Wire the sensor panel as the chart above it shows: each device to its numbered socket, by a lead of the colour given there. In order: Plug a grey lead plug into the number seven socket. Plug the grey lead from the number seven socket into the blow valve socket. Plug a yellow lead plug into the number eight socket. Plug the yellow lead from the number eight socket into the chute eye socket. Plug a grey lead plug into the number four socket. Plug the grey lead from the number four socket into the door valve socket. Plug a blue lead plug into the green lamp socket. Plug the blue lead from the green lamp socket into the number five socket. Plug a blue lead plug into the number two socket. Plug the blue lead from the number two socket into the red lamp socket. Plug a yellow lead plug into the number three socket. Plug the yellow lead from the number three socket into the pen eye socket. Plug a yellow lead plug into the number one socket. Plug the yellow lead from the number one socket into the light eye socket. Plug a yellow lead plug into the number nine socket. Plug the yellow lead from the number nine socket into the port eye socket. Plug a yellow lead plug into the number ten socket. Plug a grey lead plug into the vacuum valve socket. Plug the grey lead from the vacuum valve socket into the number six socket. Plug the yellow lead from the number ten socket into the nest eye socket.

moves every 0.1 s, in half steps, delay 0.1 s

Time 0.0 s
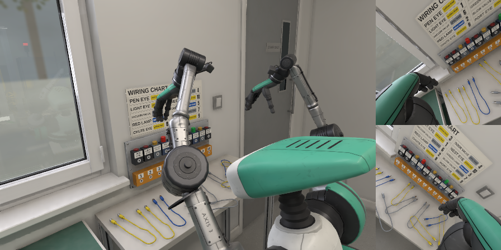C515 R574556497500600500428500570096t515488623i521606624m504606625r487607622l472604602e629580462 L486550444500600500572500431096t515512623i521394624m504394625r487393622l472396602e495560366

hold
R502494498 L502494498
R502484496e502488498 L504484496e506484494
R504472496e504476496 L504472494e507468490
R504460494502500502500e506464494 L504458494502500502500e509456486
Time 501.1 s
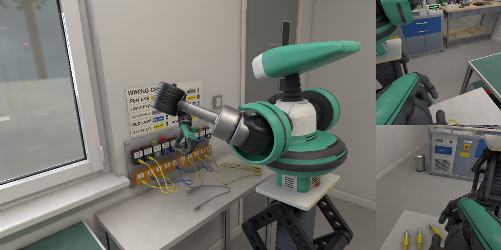C515 R586644563541584534558505419012t518528607i517566608m507544574r490540566l479539560e621565565 L485599481455585471435491575013t518473606i517433607m507457574r490460566l479461559e482532440

R517528487496526500500
R513528489496526500500
R511530491498522498500
R508532492498518498500
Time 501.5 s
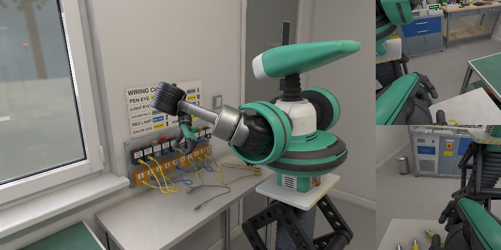C515 R589650560548585524541503409012t518528607i517566608m507544574r490540566l479539560e623568565 L485599481455585471435491575013t518473606i517433607m507457574r490460566l479461559e482532440

R506534496498514500500
R504532498498512500500
R504528498498510500500
R504524500
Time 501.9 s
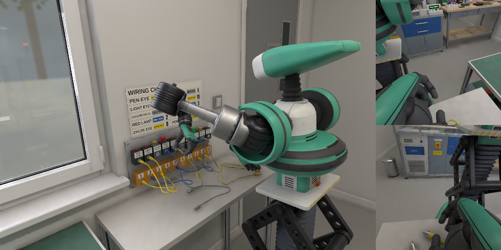C515 R591657558551584517530501405012t518528607i517566608m507544574r490540566l479539560e623572564 L485599481455585471435491575013t518473606i517433607m507457574r490460566l479461559e482532440

R504518500500504502500
R504512500500504500500
R502506500
hold
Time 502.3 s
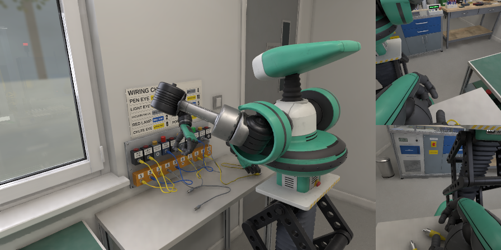C515 R592661558552584514526500403012t518528607i517566608m507544574r490540566l479539560e623575564 L485599481455585471435491575013t518473606i517433607m507457574r490460566l479461559e482532440

hold
R500500500
R502502500
hold
R504504500
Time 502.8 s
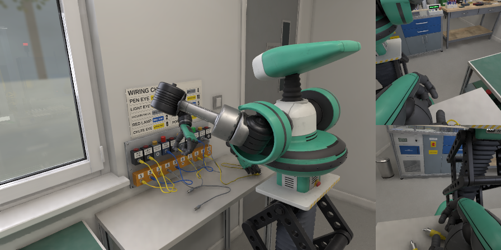C515 R592662558552584514526500403012t518528607i517566608m507544574r490540566l479539560e623575564 L485599481455585471435491575013t518473606i517433607m507457574r490460566l479461559e482532440

R504506502
R504508502500500502500
R504508500
R504510500
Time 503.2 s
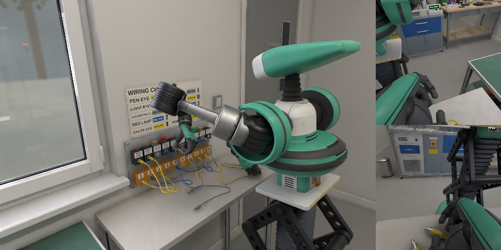C515 R593664559551585514526501403012t518528607i517566608m507544574r490540566l479539560e623576564 L485599481455585471435491575013t518473606i517433607m507457574r490460566l479461559e482532440

R504510500
R502510500
R500510500
R500510500
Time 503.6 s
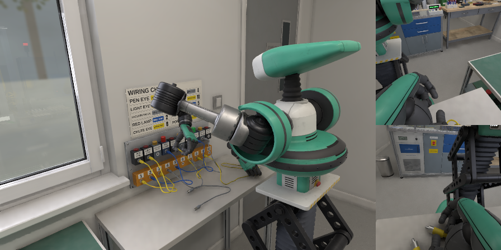C515 R593666559551585514526500403012t518528607i517566608m507544574r490540566l479539560e623577564 L485599481455585471435491575013t518473606i517433607m507457574r490460566l479461559e482532440

R500508498
R500508498
R500510498
R500510500
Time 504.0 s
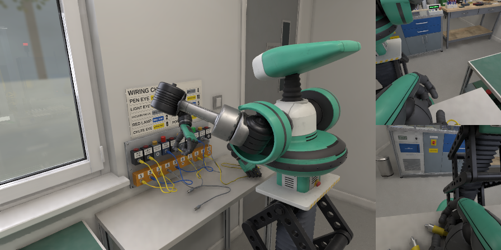C515 R593668558551585514526500403012t518528607i517566608m507544574r490540566l479539560e622578563 L485599481455585471435491575013t518473606i517433607m507457574r490460566l479461559e482532440

R500508502
R500506500
R500500500t499499500
hold
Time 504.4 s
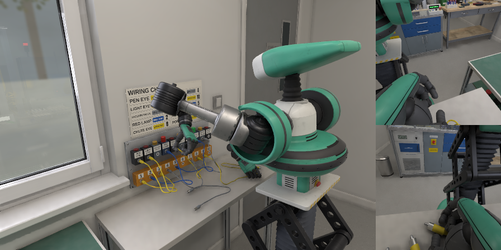C515 R593669558551585514526501403012t518528606i518566607m507544574r490540566l479539560e622579563 L485598481455585471435491575013t518473606i517433607m507457574r490460566l479461559e482532440

hold
hold
Rt499500500
hold
Rt499503500i500497500
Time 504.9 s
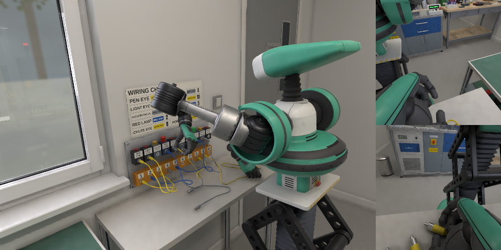C515 R593669559551585514526501403012t518528606i518566607m507544574r490540566l479539560e622579563 L485599481455585471435491575013t518473606i517433607m507457574r490460566l479461559e482532440

Rt500505500i500495500
hold
Ri500495500
Ri501495500
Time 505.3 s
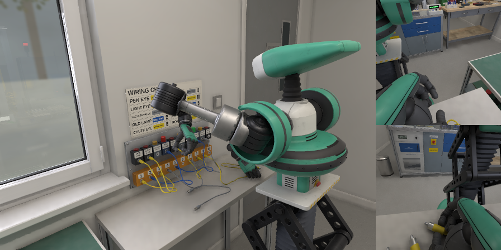C515 R593669559551585514526501403006t518532606i518562608m507544574r490540566l479539560e622579563 L485599481455585471435491575013t518473606i517433607m507457574r490460566l479461559e482532440

Rt500498500
Ri500499500
R500498500t500502499i500497499r500500499l500500499
R500494500t500507498i501494497m500500497r500500497l500500497
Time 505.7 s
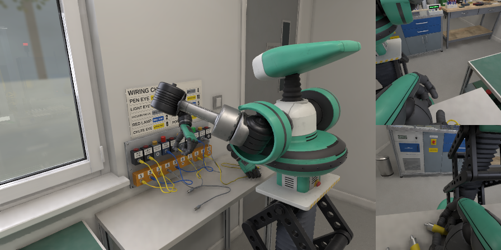C515 R593669559551585514526501403005t518531606i518558608m507544574r490540566l479539560e622579563 L485599481455585471435491575013t518473606i517433607m507457574r490460566l479461559e482532440

R500490498t501510496i502491495l501500497
R500484498t500507497i501494497m500500497r500500497
R498480500500498500500t500504499i500497499m500500497r500500497l501501498
R496476500m500500497l500500498
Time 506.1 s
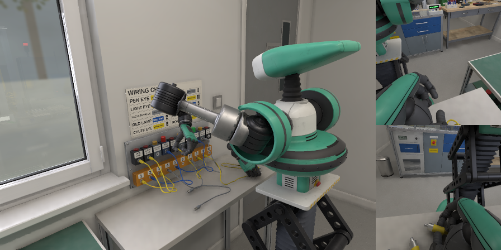C515 R593667558551585514526501404002t517533606i519557607m507544571r490540563l479539557e623578563 L485599481455585471435491575013t518473606i517433607m507457574r490460566l479461559e482532440

R494474500500494500500m500500497r500500497l500500498
R494470500502486500500i501496498m500500497r500500497l500500498
R492468502502478500500
R492468504502476500500m500500497r500501498l500501498
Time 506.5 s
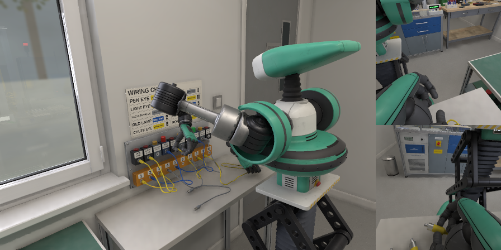C515 R592661559549585519534501406002t517533607i518558608m507544567r490540559l479540554e623574564 L485599481455585471435491575013t518473606i517433607m507457574r490460566l479461559e482532440

R492468506502476500500
R490470507502474502500
R487470509502474502500m500501499r500501499l500501499
R487472509504476500500
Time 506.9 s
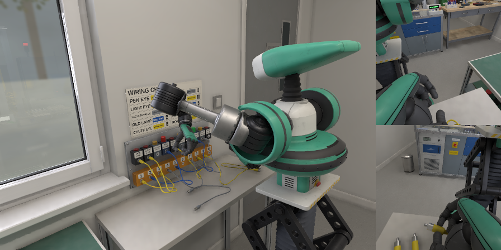C515 R589654560544585529551503414002t517533607i519558608m507544564r490541558l479541552e622570565 L485599481455585471435491575013t518473606i517433607m507457574r490460566l479461559e482532440

R487472509504476500500
R488474507502474500500
R488474507502474500500
R488476507502476500500
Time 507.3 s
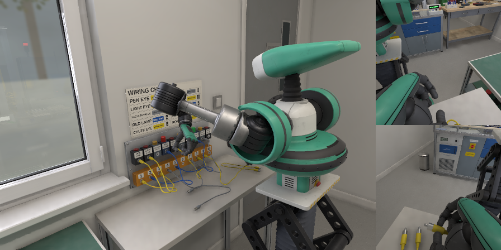C515 R586649563537585538566505425003t517533607i519558608m507545564r490542557l478542552e620567565 L485599481455585471435491575013t518473606i517433607m507457574r490460566l479461559e482532440

R486476507502476502500
R486476507500474502500
R487476509500474502500
R487478509502474500500
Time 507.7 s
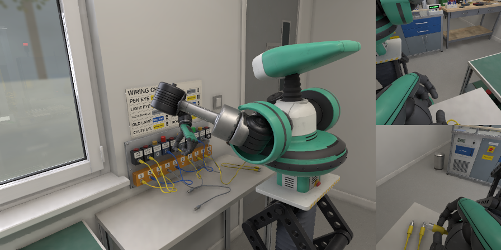C515 R583643565528585545579507439003t517533607i519558608m507545564r490542557l478542552e619563565 L485599481455585471435491575013t518473606i517433607m507457574r490460566l479461559e482532440

R486478507502476500500
R486478507500476502500
R485478509500474502500
R483478509500474502500
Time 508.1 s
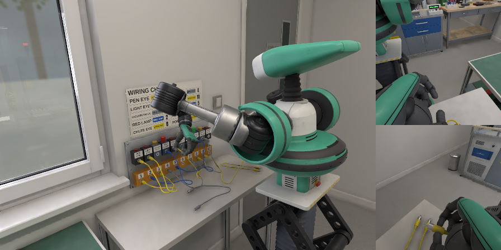C515 R580639567518585550589508455003t517533607i519558608m507545564r490542557l478542552e618560565 L485599481455585471435491575013t518473606i517433607m507457574r490460566l479461559e482532440

R484478507502474500500
R483480509502476500500
R483482509500476502500e496478498
R481482511500474502500
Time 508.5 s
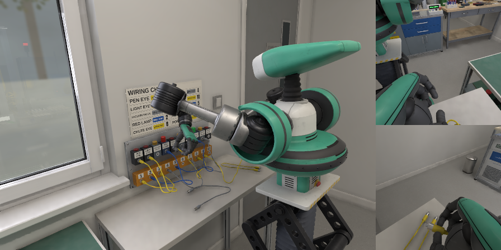C515 R575634569507585553596509472003t517533607i519558608m507545564r490542557l478542552e617557565 L485599481455585471435491575013t518473606i517433607m507457574r490460566l479461559e482532440

R479482511502474502500
R479482511502476502500
R479480511502476502500
R479482511500474502500
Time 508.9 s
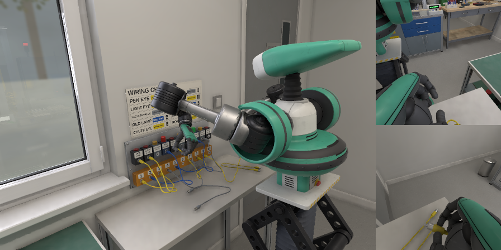C515 R571631572496584554599510491003t517533607i519558608m507545564r490542557l478542552e617552564 L485599481455585471435491575013t518473606i517433607m507457574r490460566l479461559e482531440

R479482511500474502500
R479482511500474502500
R477480511500474500500
R475480511500476500500
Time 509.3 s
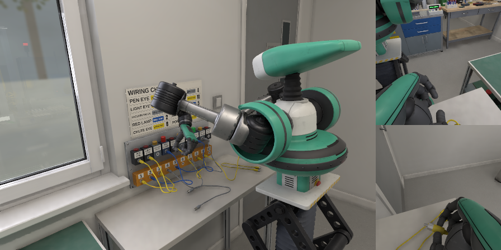C515 R565627574485584552599512510003t517533607i519558608m507545564r490542557l478542552e618549564 L485599481455585471435491575013t518473606i517433607m507457574r490460566l479461559e482531440

R471480510500476502500
R471482512500474502500
R471482512500474502500
R471482512500474502500
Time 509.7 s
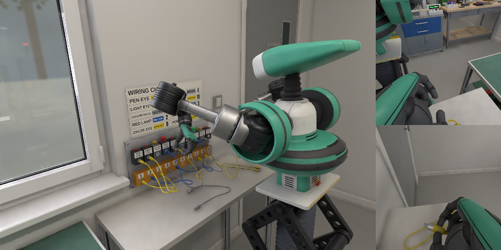C515 R559623576475584547595512529003t517533607i519558608m507545564r490542557l478542552e619546564 L485599481455585471435491575013t518473606i517433607m507457574r490460566l479461559e482531440

R469484512500474502500
R467486512500476502500
R465488512500476502500
R465490512500474502500
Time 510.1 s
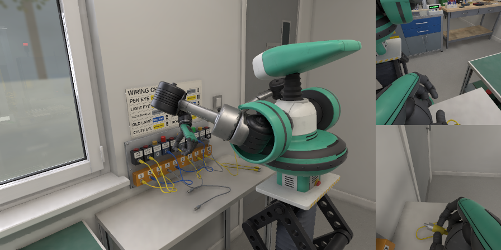C515 R552620579465584542588513546003t517533607i519558608m507545564r490542557l478542552e619544564 L485599481455585471435491575013t518473606i517433607m507457574r490460566l479461559e482531440

R465494512498474502500
R465496512496478498500
R463496512492482496500
R461496512488486493500
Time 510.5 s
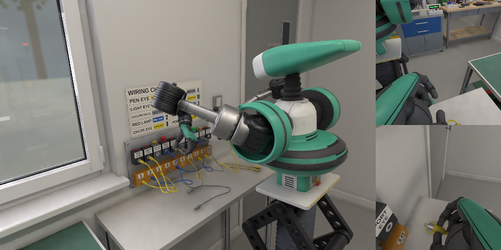C515 R544619581460585533579514560003t517533607i519558608m507545564r490542557l478542552e619543563 L485598481455585471435491575013t518473606i517433607m507457574r490460566l479461559e482531440

R461498512488486491500
R467498514490486493500
R475498517492490496500
R483500515
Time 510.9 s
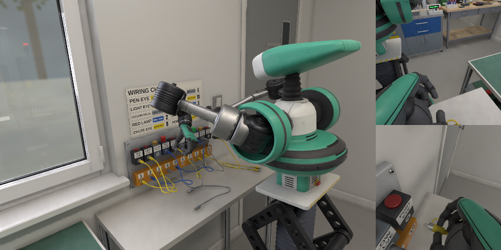C515 R536618584462590522573515567003t517533607i519558608m507545564r490542557l478542552e615543563 L485599481455585471435491575013t518473606i517433607m507457574r490460566l479461559e482531440

R487504513498498498500
R491504510t501504497r500501499
R494504506
R496502504
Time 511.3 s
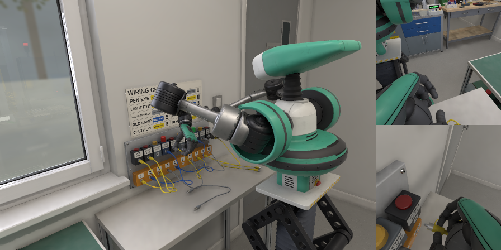C515 R533619586463591520572515567003t517534606i519558608m507545564r490542557l478542552e612544562 L485599481455585471435491575013t518473606i517433607m507457574r490460566l479461559e482531440

hold
hold
hold
hold
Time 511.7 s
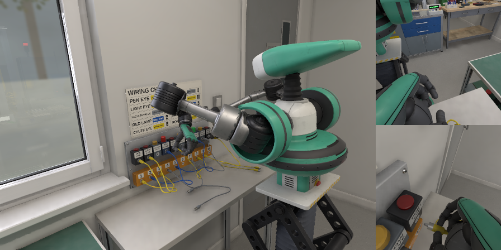C515 R533620587463591520572515567002t518534606i519558608m507545564r490543556l478542552e612545562 L485599481455585471435491575013t518473606i517433607m507457574r490460566l479461559e482531440

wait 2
R500500502
R500500504500502500500t501503499
R500500504498502500500
R500498504498502498500
R500498504498504498500
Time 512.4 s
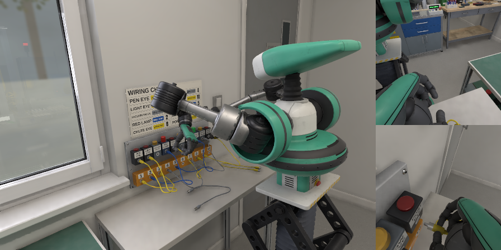C515 R533620587463591520573515567003t518534606i519558608m507545564r490543556l478542552e611545562 L485599481455585471435491575013t518473606i517433607m507457574r490460566l479461559e482531440

R498500504498504498500
R498500504498502498500
R496498506498502498500
R496498506498504498500
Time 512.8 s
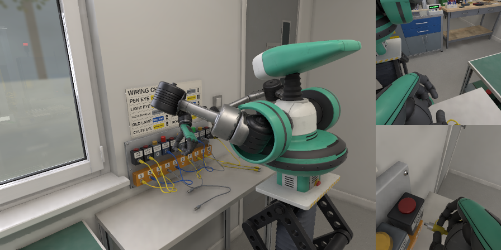C515 R533620588465591519575515565003t518534606i519558608m507545564r490543556l478542552e610545562 L485599481455585471435491575013t518473606i517433607m507457574r490460566l479461559e482531440

R498500504
R498500504498502500500
R496498504
R496498504
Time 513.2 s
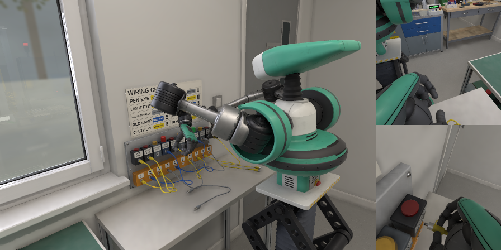C515 R532620589466592519576515563003t518534606i519558608m507545564r490543556l478542552e609546561 L485599481455585471435491575013t518473606i517433607m507457574r490460566l479461559e482531440

R496500502
R496500502
R498500504
R498500504
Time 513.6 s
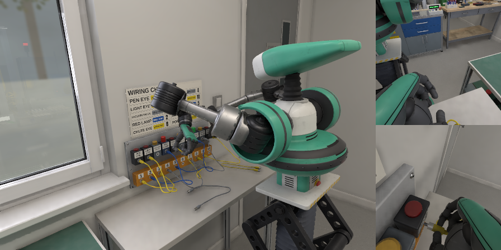C515 R531620590466592519576516563003t518534606i519558608m507545564r490543556l478542552e608546561 L485599481455585471435491575013t518473606i517433607m507457574r490460566l479461559e482531440

R498498504
R498498504
Ri500495497
Rt501504498i501494497m500500499
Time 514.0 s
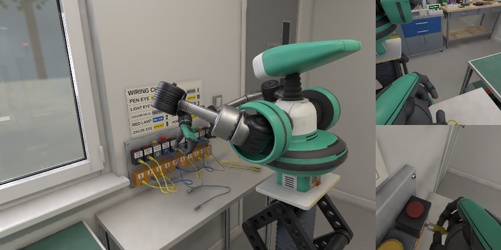C515 R531620591466592519576516563002t518534606i519558608m507545564r490543556l478542552e607546561 L485598481455585471435491575013t518473606i517433607m507457574r490460566l479461559e482531440

Rt501505498
Rt501506497i502493496
Rt501507497i502492496l500500499
Rt501508496i501491495
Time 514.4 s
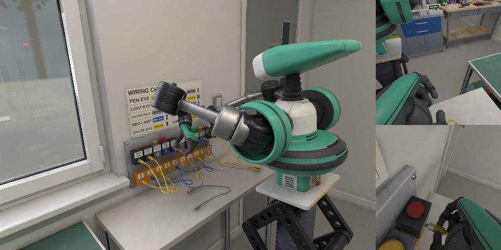C515 R531620591466592519576516563002t517534606i519557608m507545563r490543556l478542552e607546561 L485598481455585471435491575013t518473606i517433607m507457574r490460566l479461559e482531440

hold
R498500502
R498500502t501507497i501492496
R498498504t502508496
